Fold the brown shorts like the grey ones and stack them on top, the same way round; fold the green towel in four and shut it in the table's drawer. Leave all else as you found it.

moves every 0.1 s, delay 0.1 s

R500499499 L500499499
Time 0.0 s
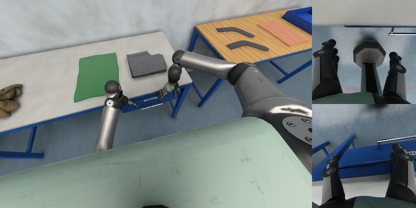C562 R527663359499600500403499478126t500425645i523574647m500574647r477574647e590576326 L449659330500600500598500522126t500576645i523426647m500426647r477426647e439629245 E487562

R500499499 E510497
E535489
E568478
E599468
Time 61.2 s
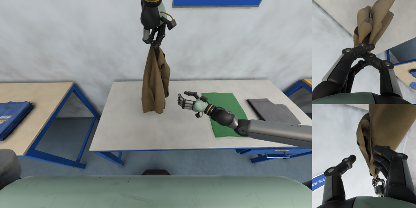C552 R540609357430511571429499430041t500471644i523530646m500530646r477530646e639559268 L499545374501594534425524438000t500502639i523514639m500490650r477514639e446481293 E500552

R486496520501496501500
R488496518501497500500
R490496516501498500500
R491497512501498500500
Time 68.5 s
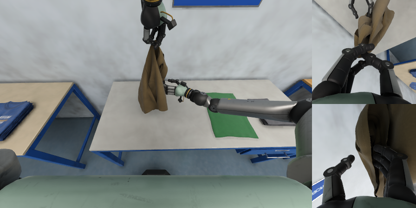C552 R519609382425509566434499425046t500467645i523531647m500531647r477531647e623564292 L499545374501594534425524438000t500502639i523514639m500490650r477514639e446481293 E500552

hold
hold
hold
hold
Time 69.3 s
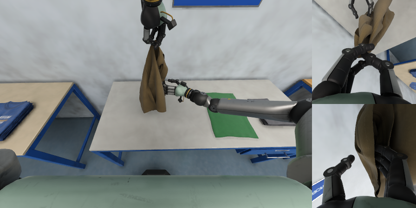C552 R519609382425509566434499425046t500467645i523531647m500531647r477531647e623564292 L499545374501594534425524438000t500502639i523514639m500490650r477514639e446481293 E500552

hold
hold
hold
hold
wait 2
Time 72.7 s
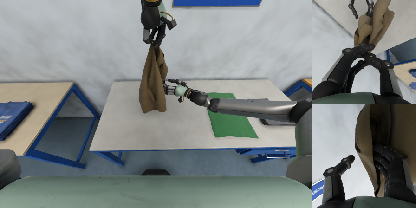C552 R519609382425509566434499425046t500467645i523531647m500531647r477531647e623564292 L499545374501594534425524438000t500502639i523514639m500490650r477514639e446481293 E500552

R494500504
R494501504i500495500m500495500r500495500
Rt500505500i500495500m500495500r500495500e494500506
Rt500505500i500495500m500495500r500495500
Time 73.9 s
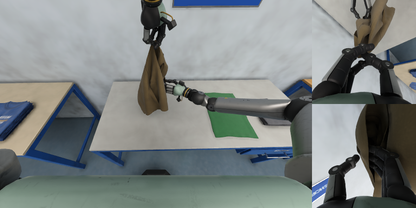C552 R517610384425509566434499425015t500481645i523514647m500514647r477514647e621564294 L499545374501594534425524438000t500502639i523514639m500490650r477514639e446481293 E500552

Rt500504500i500495500m500495500r500495500
Rt500504500i500495500m500495500r500495500
Rt500504500i500495500m500495500r500495500
Rt500504500i500495500m500495500r500495500
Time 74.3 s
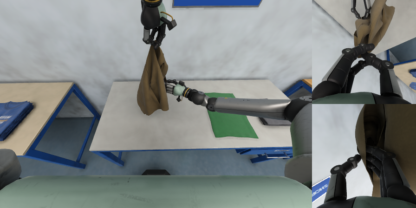C552 R517610384425509566434499425005t500485645i523508647m500508647r477508647e621564294 L499545374501594534425524438000t500502639i523514639m500490650r477514639e446481293 E500552

Rt500504500i500495500m500495500r500495500
Rt500504500i500495500m500495500r500495500
Rt500505500i500495500m500494500r500495500
Ri500496500r500496500
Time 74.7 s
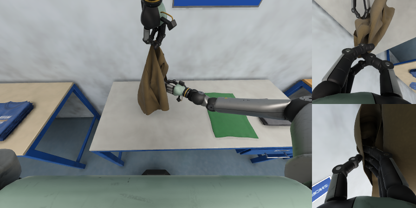C552 R517610384425509566434499425001t500487646i523503647m500506648r477503647e621564294 L499545374501594534425524438000t500502639i523514639m500490650r477514639e446481293 E500552

Rt500502500i500499500m500497499r500499500
Rt500513494i500494497m500490495r500494497
Rt500524487i500488494m500484492r500488494
Rt500532480i500484491m500479489r500484491
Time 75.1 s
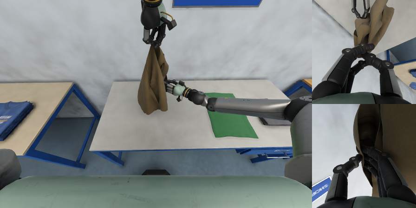C552 R517610384425509566434499425000t500489645i523497645m500506648r477498645e621564294 L499545374501594534425524438000t500502639i523514639m500490650r477514639e446481293 E500552

Rt500530481i500488493r500488493
Rt500526484i500494497
Rt500522486r500495498
Rr500496498
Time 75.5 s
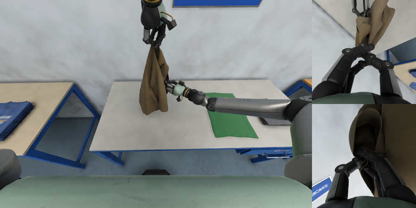C552 R517610384425509566434499425000t500497642i523487639m500510650r477490641e621564294 L499545374501594534425524438000t500502639i523514639m500490650r477514639e446481293 E500552

hold
R499499499
hold
hold
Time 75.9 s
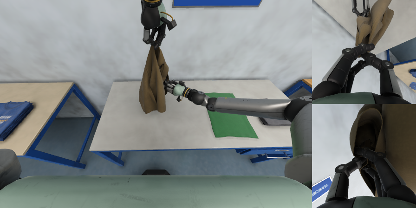C552 R517610384425509566434499425000t500497642i523487640m500510650r477490641e621564294 L499545374501594534425524438000t500502639i523514639m500490650r477514639e446481293 E500552

hold
hold
hold
hold
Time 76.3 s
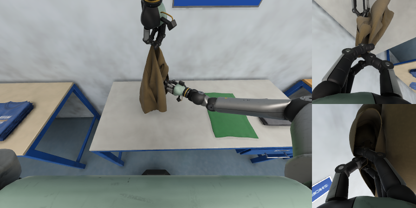C552 R517610384425509566434500425000t500497642i523487640m500510650r477490641e621564294 L499545374501594534425524438000t500502639i523514639m500490650r477514639e446481293 E500552

hold
hold
hold
hold
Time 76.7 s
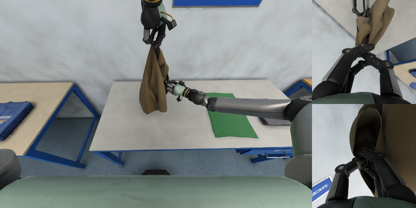C552 R517610384425509566434499425000t500497642i523487640m500510650r477490641e621564294 L499545374501594534425524438000t500502639i523514639m500490650r477514639e446481293 E500552

hold
hold
hold
hold
hold
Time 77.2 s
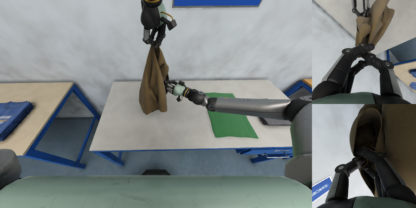C552 R517610384425509566434499425000t500497642i523487640m500510650r477490641e621564294 L499545374501594534425524438000t500502639i523514639m500490650r477514639e446481293 E500552

hold
R502495498499500499500 L494500498500501500500
R504490496498501498500 L490501497500503500500
R506487495498501497500 L488502496501504500500
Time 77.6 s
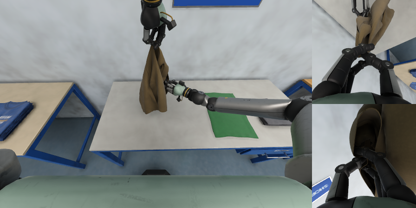C552 R518609384426510566434499425000t500497642i523487640m500510650r477490641e622562293 L498545374502594534424523439000t500502639i523514639m500490650r477514639e443481293 E500552

R506487494497501496500 L488502496501504500500
R507485494496501496500 L487503496500504501500
R507485495496501496500 L487504497500505501500
R509484495496502496500 L487505497500506501500
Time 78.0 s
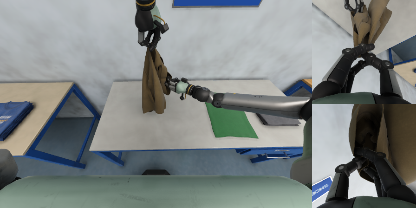C552 R521603382427517567432499426000t500497642i523487640m500511650r477487640e627556290 L493547373503594534420523444000t500502639i523514639m500490650r477514639e437481293 E500552

R509483494496502495500 L487506497500506501500
R508481493496502495500 L486506496500506501500
R508480493495502495500e507479493 L486506496500506501500
R508479492495502495500 L487506496501506501500
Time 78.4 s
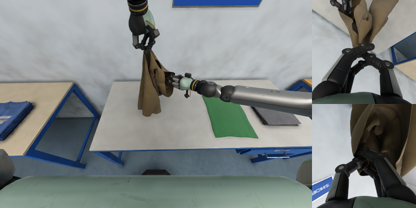C552 R525597380431525567430499428000t500497642i523487640m500511650r477487639e630550286 L489550373504594534416522451000t500502639i523514639m500490650r477514639e432481293 E500552

R507478492495502494500 L488507496501507502500
R506478493494502494500 L489507496500507502500
R505478493494501494500 L490508496500507501500
R504477492494502494500 L491509496500508501500
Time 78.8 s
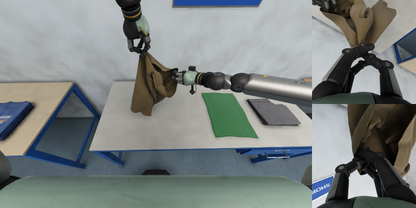C552 R529588377436538567428499431000t500497642i523487640m500511650r477487639e633540281 L483554372506594534410520461000t500502639i523514639m500490650r477514639e425482293 E500552

R502476491494502494500 L492509496500508501500e493502500
R501475492494502494500 L494509495500508501500e495501500
R500475491493503493500 L496509495501508501500
R498475491492503493500 L497510496502507501500
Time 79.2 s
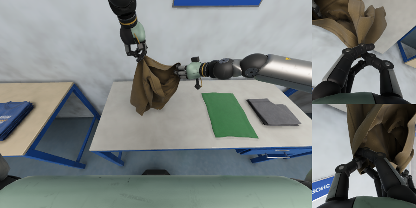C552 R531578374442549564426499433000t500497642i523487640m500511650r477487639e632531281 L481559370508594533406518473000t500502639i523514639m500490650r477514639e421483292 E500552

R497474492492503493500e487471508 L498511496502508500500
R497475492492503493500e485470508 L499511496501508500500
R497476491491503493500e484472508 L500511496502507500500
R497476491491503494500e483473508 L501511495502507500500
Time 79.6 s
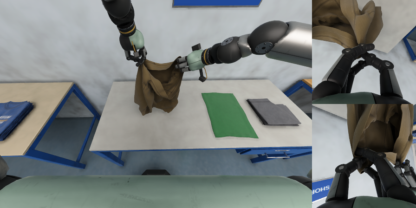C552 R530568370450563560423499436000t500497642i523487640m500511650r477487639e627519283 L481564369511593534403518484000t500502639i523514639m500490650r477514639e417485293 E500552

R498476492492503494500 L501510495502508499500
R498476491492503493500 L502510495502507499500
R497477491492503494500 L503511496501507500500
R497478492493502494500 L503510497501507500500
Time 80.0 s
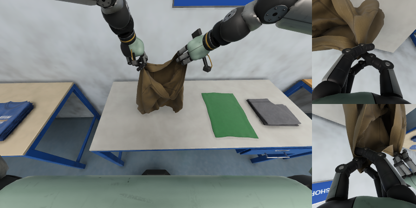C552 R530560367458573554420499440000t500498642i523487640m500511650r477487639e621511285 L482569368515592535402519494000t500502639i523514639m500490650r477514639e414487293 E500552

R497478492493502494500 L504511496502506500500
R497480492493503495500 L505510496502506500500
R497481492493503495500 L505509496501506500500
R497481492494502495500 L505509496501506500500
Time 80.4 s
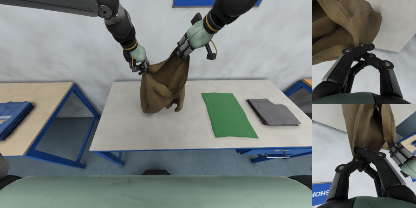C552 R529550364467583546417498444000t500498642i523487640m500511650r477487639e612499287 L485574367519592535402518506000t500502639i523514639m500490650r477514639e413490295 E500552

R497483493495502496500e480481500 L506509497501505499500
R498484493495502496500e480480498 L506508497501505499500
R498485494495501496500e481482498 L505507497501504500500
R498486494496501496500e481483498 L505506497502504500500
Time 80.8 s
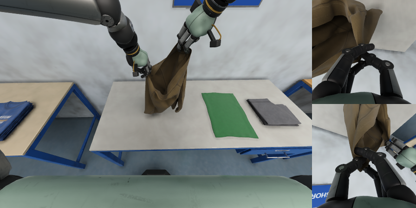C552 R529543361474588539416499446000t500498642i523487640m500511650r477487640e604491286 L487578366522591535403519513000t500502639i523514639m500490650r477514639e413491297 E500552

R499489494496501497500e483485497 L506506497501504500500
R499492496498501498500
hold
hold
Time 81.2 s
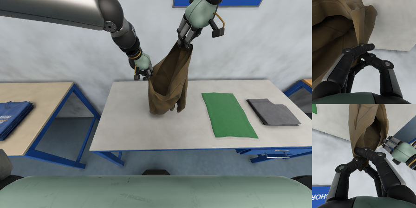C552 R528540360478591536415500447000t500498642i523487640m500511650r477488640e600487284 L489581366524591535403518518000t500502639i523514639m500490650r477514639e414492298 E500552

hold
hold
hold
hold
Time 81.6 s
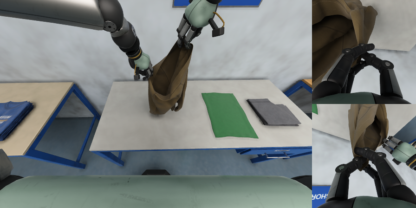C552 R528540360478591536415500447000t500498642i523487640m500511650r477488640e600487284 L489581366524591535403518518000t500502639i523514639m500490650r477514639e413492298 E500552

hold
hold
hold
hold
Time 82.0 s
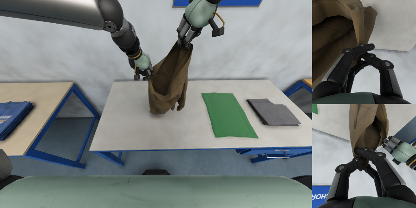C552 R528540360478591536415500447000t500498642i523487640m500511650r477488640e600487284 L489581366524591535403518518000t500502639i523514639m500490650r477514639e414492298 E500552

hold
hold
hold
hold
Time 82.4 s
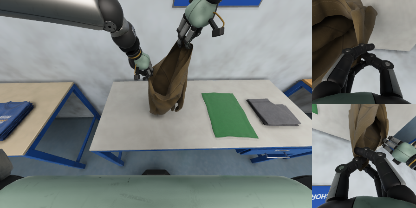C552 R528540360478591536415500447000t500498642i523487640m500511650r477488640e600487284 L489581366524591535403518518000t500502639i523514639m500490650r477514639e413492298 E500552

hold
hold
hold
hold
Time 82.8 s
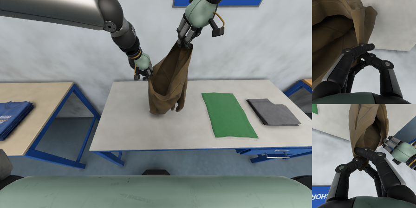C552 R528540360478591536415500447000t500498642i523487640m500511650r477488640e600487284 L489581366524591535403518518000t500502639i523514639m500490650r477514639e413492298 E500552

hold
hold
hold
hold
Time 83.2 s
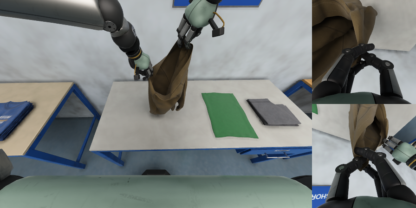C552 R528540360478591536415500447000t500498642i523487640m500511650r477488640e600487284 L489581366524591535403518518000t500502639i523514639m500490650r477514639e414492298 E500552

hold
hold
hold
hold
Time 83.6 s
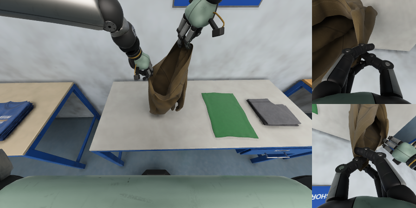C552 R528540360478591536415500447000t500498642i523487640m500511650r477488640e600487284 L489581366524591535403518518000t500502639i523514639m500490650r477514639e414492298 E500552

hold
L500500498t500488493i500497501m500524488r500497501
Lt500506501i500481507m500505495r500481506
Lt500531506i500459509m500479498r500459509
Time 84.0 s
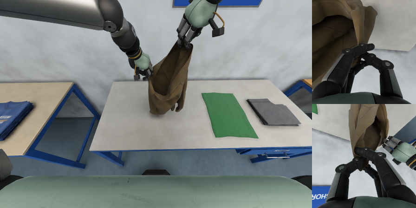C552 R528540360478591536415500447000t500498642i523487640m500511650r477488640e600487284 L489581366524591535403518518000t500502639i523513639m500489650r477513639e414492298 E500552

Lt500541506i500449506m500473497r500448506
Lt500539505i500461503m500472498r500456503
Lt500526501i500478500m500473496r500468498
Lt500513500i500487499m500479496
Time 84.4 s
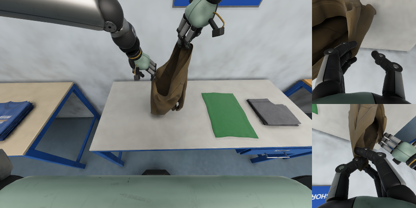C552 R529540360478591536415500447000t500498642i523487640m500511650r477488640e600487284 L489581366524591535403518518049t500533645i523468648m500466648r477468648e414492298 E500552

Li500493499m500484496r500495499
Lm500497499r500501500
Lm500506502r500503501
Lm500509503
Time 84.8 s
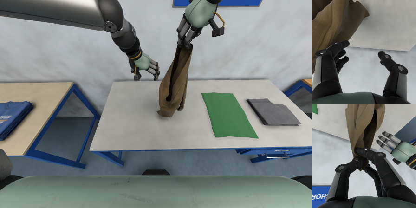C552 R529540360478591536415500447000t500498642i523487640m500511650r477488640e600487284 L489581366524591535403518518081t500546645i523456647m500446644r477453646e414492298 E500552

Lm500507502
Lr500501500
hold
hold
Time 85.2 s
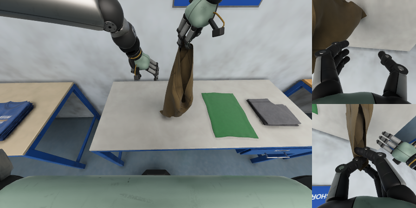C552 R529540360478591536415500447000t500498642i523487640m500511650r477488640e600487284 L489581366524591535403518518073t500546645i523456647m500455647r477455647e414492298 E500552

hold
L493495499
L486492498501500500500e491497493
L482493497503501499500e485498491
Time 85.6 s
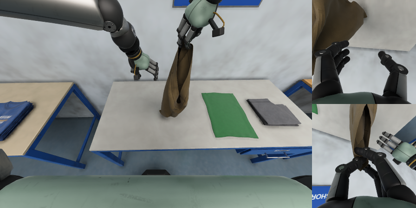C552 R528540360478591536415500447000t500498642i523487640m500511650r477488640e600487284 L487580366523591535403518518073t500546645i523456647m500455647r477455647e411491296 E500552

L482497496504503498500e480503491
L482501495506505497500e474509491
L480504494508506497500e466517492
L479506493509506496500e461524492
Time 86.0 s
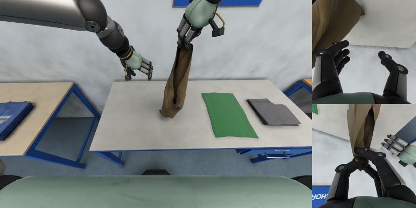C552 R529540360478591536415500447000t500498642i523487640m500511650r477488640e600487285 L480579365528587540405520524073t500546645i523456647m500455647r477455647e399495292 E500552

L479508492509507496500e460527489
L480511491510507496500e459532486
L480513490510508495500e459539484
L483514488510508495500e461543482
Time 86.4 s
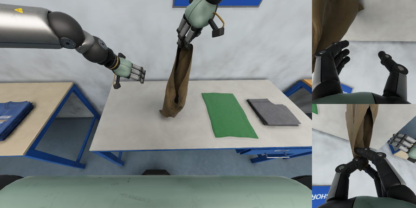C552 R529540360478591536415500447000t500498642i523487640m500511650r477488640e600487284 L471584362538579548410521537073t500546645i523456647m500455647r477455647e381509285 E500552

L485517488511508495500e462546479
L489518488512508495500e469542478
L493517487512508495500e474541477
L496519486512508495500e479540477
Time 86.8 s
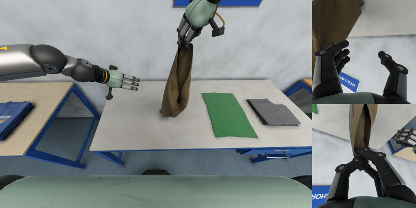C552 R529540360478591536415500447000t500498642i523487640m500511650r477488640e600487285 L466591357551566555417520552073t500546645i523456647m500455647r477455647e367528275 E500552

L498520486513507495500e483537477
L500521486513507494500e487535479
L500521486512506494500e490532481
L500523485512506495500
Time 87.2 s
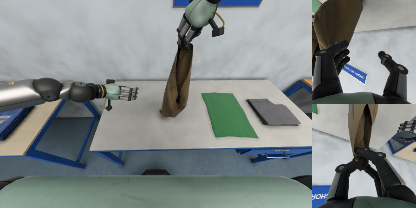C552 R529540360478591536415500447000t500498642i523487640m500511650r477488640e600487285 L465600352562551560425516564073t500546645i523456647m500455647r477455647e360543265 E500552

L501524486512506495500
L502525486512506495500e499521494
L503524486511506495500e500520498
L504523487510505496500e503519504
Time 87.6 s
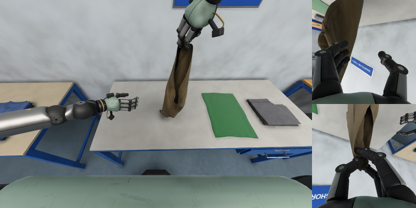C552 R529540360478591536415500447000t500498642i523487640m500511650r477488640e600487285 L466611346570536562431510572073t500546645i523456647m500455647r477455647e359552262 E500552

L505522487510505496500e504518507
L505520488509505496500
L505520489508504497500
L506518490507503497500e505518508
